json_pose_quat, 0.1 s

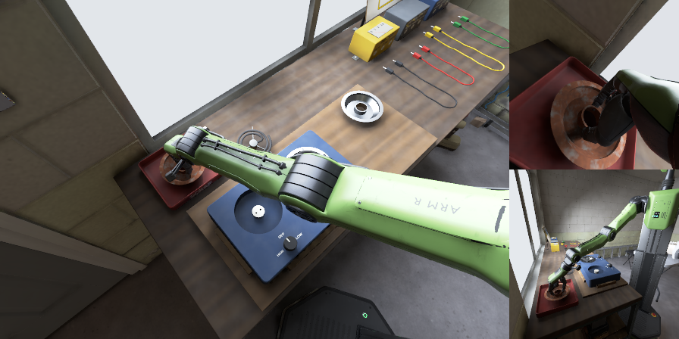R 686 -371 31, 0 0 -100, 89 -45 0, 21, tips 16 22 124, 17 71 126, 6 45 63, -10 44 56. Base. Camera 364 -80 696, 15 -45 -88, -96 -30 -2
{"arm": {"position": [0.686, -0.371, 0.031], "rotation": [0.001, -0.852, -0.523, 0.000], "gripper": 0.021, "thumb": [0.016, 0.022, 0.124], "index": [0.017, 0.071, 0.126], "middle": [0.006, 0.045, 0.063], "ring": [-0.010, 0.044, 0.056]}, "base": [0.000, 0.000, 0.000]}

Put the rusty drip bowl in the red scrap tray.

{"arm": {"position": [0.686, -0.371, 0.028], "rotation": [0.000, -0.853, -0.523, -0.001], "gripper": 0.006, "thumb": [0.019, 0.056, 0.111], "index": [0.020, 0.037, 0.112], "middle": [0.006, 0.045, 0.062]}, "base": [0.000, 0.000, -0.001]}
